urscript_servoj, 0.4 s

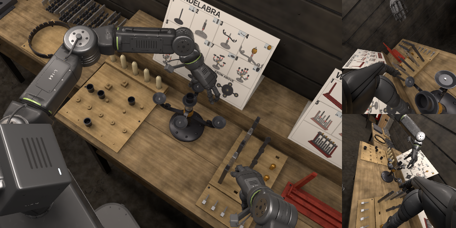R joints -40 118 44 110 130 -51 -35, 471 -226 324, 0 0 -100, 44 90 0, 81, tips 13 -10 103, 18 89 104, 3 89 105, -11 90 102, -24 88 86. L joints 97 32 -98 70 122 -60 -45, 611 96 265, 1 0 -100, -25 97 0, 81, tips 12 10 103, 20 -86 105, 5 -89 106, -8 -34 55, -18 -33 50. Torso joints 785. Base. Camera 188 -290 1190, 28 37 -89, 80 -59 1
servoj([-0.6995, 2.0516, 0.7670, 1.9194, 2.2649, -0.8914, -0.6026]) # right
rq_move(0) # right
set_thumb([0.013, -0.010, 0.103]) # right
set_index([0.018, 0.089, 0.104]) # right
set_middle([0.003, 0.089, 0.105]) # right
set_ring([-0.011, 0.090, 0.102]) # right
set_little([-0.024, 0.088, 0.086]) # right
servoj([1.6949, 0.5566, -1.7041, 1.2185, 2.1300, -1.0418, -0.7889]) # left
rq_move(0) # left
set_thumb([0.012, 0.010, 0.103]) # left
set_index([0.020, -0.086, 0.105]) # left
set_middle([0.005, -0.089, 0.106]) # left
set_ring([-0.008, -0.034, 0.055]) # left
set_little([-0.018, -0.033, 0.050]) # left
set_torso([0.785])
set_base([0.000, 0.000, 0.0000])

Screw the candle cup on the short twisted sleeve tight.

servoj([-0.6982, 2.0511, 0.7670, 1.9202, 2.2647, -0.8921, -0.6016]) # right
servoj([1.7674, 0.6439, -1.8210, 1.4055, 2.0361, -0.8641, -0.4910]) # left
rq_move(12) # left
set_thumb([0.012, 0.005, 0.104]) # left
set_index([0.020, -0.083, 0.105]) # left
set_middle([0.005, -0.084, 0.106]) # left
set_little([-0.018, -0.033, 0.049]) # left
set_base([0.000, 0.000, 0.0007])
